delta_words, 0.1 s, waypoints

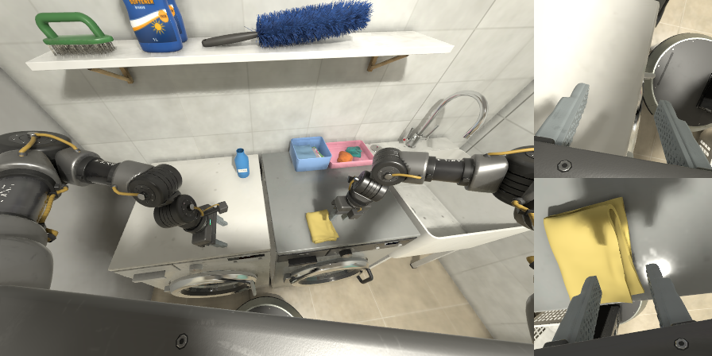R 273 620 325, -14 99 3, 98 14 12, 44. L -147 580 242, 36 93 11, 12 7 -99, 63. Base. Head 5 50. Camera 1007, 0 77 64, 100 0 0

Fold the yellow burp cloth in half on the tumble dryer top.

R left 2 near 1 ccw 3 open 4 L right 0 B500500500 E498500
